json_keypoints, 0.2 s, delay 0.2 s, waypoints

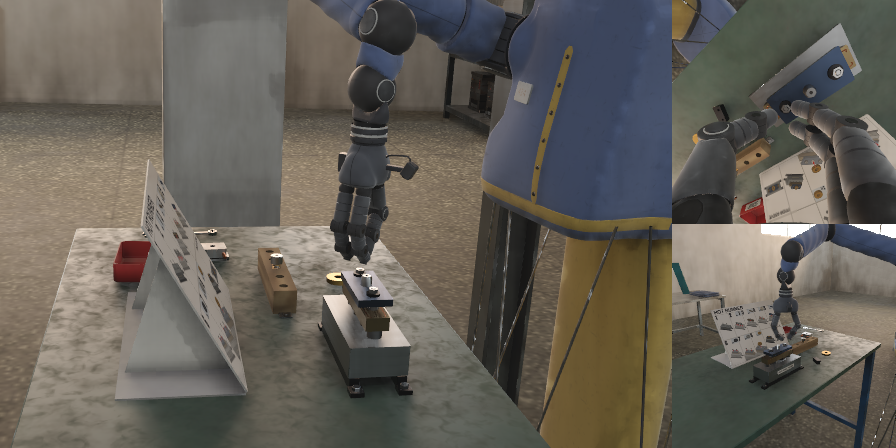R 616 185 179, 0 0 -100, 79 62 0, 16, tips 0 -20 176, 15 18 178, -15 18 178. Base. Camera 1184 1356 604, -39 -88 -29, -92 39 5
{"arm": {"points": [616.5, 185.0, 298.8, 602.4, 174.0, 178.8, 630.4, 196.1, 178.8], "thumb": [0.0, -19.9, 176.2], "index": [15.2, 18.3, 178.0], "middle": [-15.2, 18.2, 177.9]}, "base": [0.0, 0.0, 0.000]}

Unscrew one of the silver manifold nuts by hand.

{"arm": {"points": [616.2, 184.2, 287.8, 602.2, 173.4, 167.8, 630.4, 195.7, 167.8], "thumb": [0.0, -20.2, 176.3], "index": [15.2, 18.2, 178.1], "middle": [-15.2, 18.6, 178.0]}, "base": [0.1, 0.1, 0.000]}
